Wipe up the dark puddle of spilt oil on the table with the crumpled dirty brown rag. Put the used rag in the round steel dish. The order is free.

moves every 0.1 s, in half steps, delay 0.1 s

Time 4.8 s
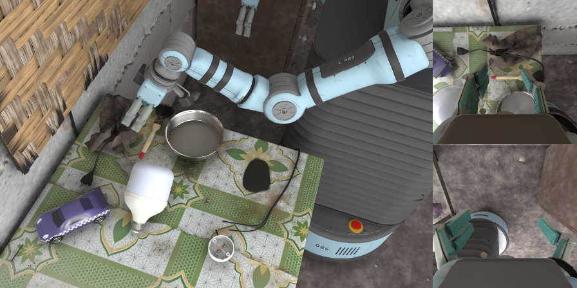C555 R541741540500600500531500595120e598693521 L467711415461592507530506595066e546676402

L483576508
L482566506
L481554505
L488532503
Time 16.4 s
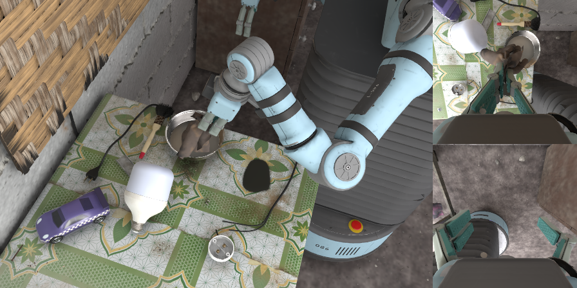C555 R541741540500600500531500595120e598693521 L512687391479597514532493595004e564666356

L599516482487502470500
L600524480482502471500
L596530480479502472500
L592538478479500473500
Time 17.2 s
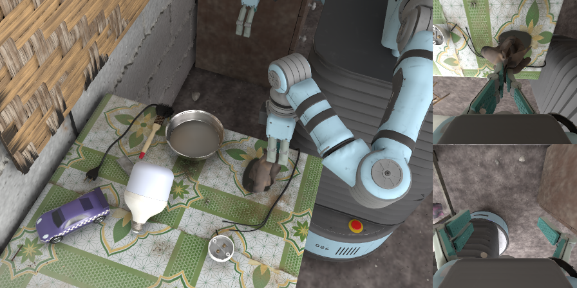C555 R541741540500600500531500595120e598693521 L548705384509599489532507595004e578657343

L513572495506500502500
L507550499505500504500
L504526502
hold
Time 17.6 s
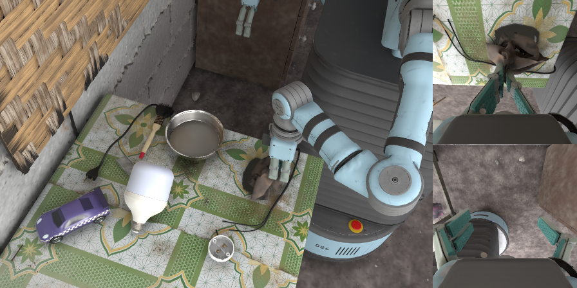C555 R541741540500600500531500595120e598693521 L551719383507599492531505595004e585660341

hold
hold
L500500500
L498502504502500501500
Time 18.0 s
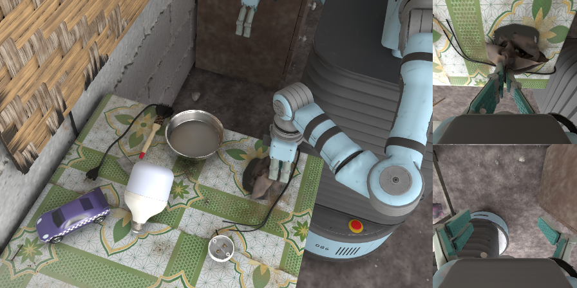C555 R541741540500600500531500595120e598693521 L551719383507599492531505595004e585660341

L487508525507500505500
L477516544511500509500
L478528541509500508500
L486536527507500505500
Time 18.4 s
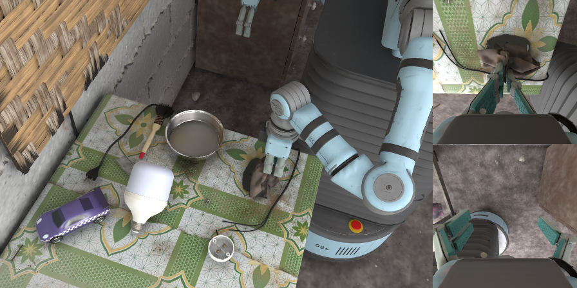C555 R541741540500600500531500595120e598693521 L547723390502600498531501595004e587674348

L494540515
L499538506501500503500
L501524503
L500508500
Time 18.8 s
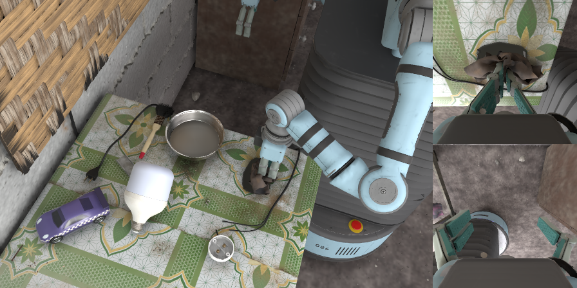C555 R541741540500600500531500595120e598693521 L547730392502600500531499595004e590681353

hold
hold
hold
L500502500
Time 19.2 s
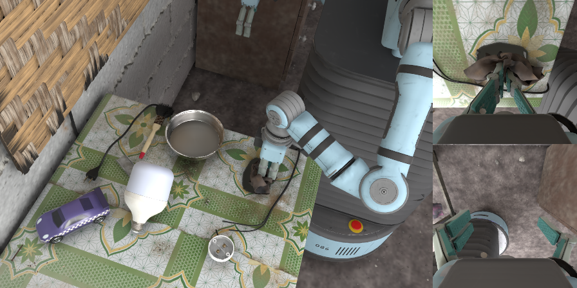C555 R541741540500600500531500595120e598693521 L547730392501600500531500595004e591682353

L500506500
L500510500
L502510501
L503508499500500500521
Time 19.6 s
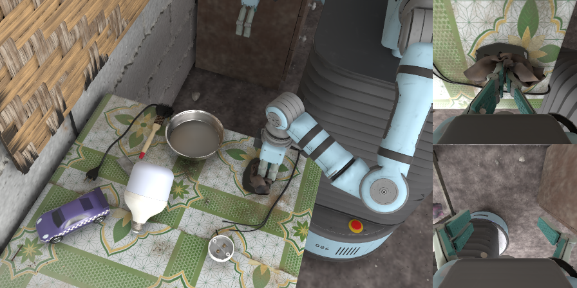C555 R541741540500600500531500595120e598693521 L547732392501600500531500595004e592683354

hold
hold
hold
L501504498500500500523
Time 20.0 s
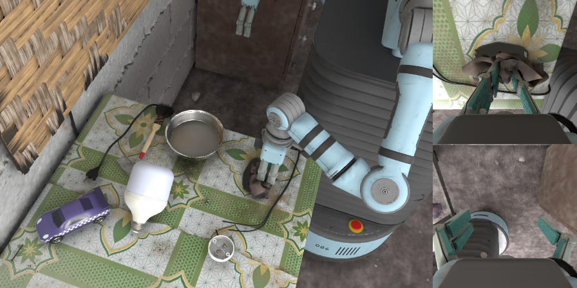C555 R541741540500600500531500595120e598693521 L547732392501600500531500595024e592683354

hold
L500506496500500500524
L491506485
L482504477
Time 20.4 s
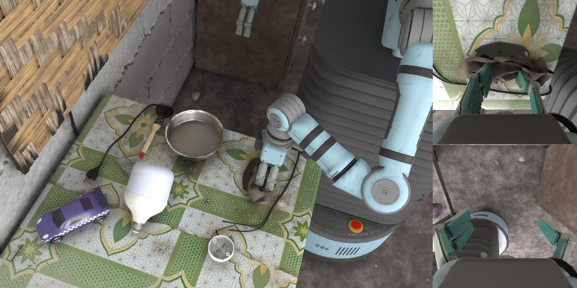C555 R541741540500600500531500595120e598693521 L546733390501600500532500595055e592682352

L471504481
L463506491
L460506507
L465506520499500502497
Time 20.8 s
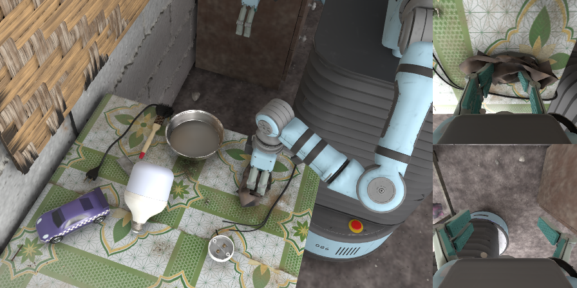C555 R541741540500600500531500595120e598693521 L541733388501600500532499595055e589682353

L478506530499500502496
L492506534500500500490
L510506533502500501504
L526508526502500501508
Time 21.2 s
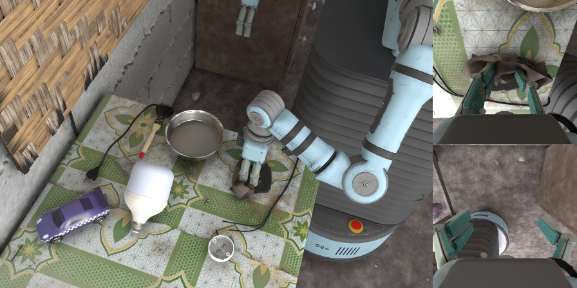C555 R541741540500600500531500595120e598693521 L538733395500600499532500595049e587691364

L536508513
L540506498
L536506481
L528506471
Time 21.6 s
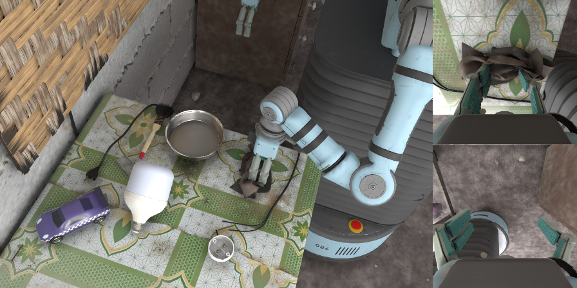C555 R541741540500600500531500595120e598693521 L545733395499600499532501595056e592689359

L510506467
L494506469
L478506475
L465506485501500498497
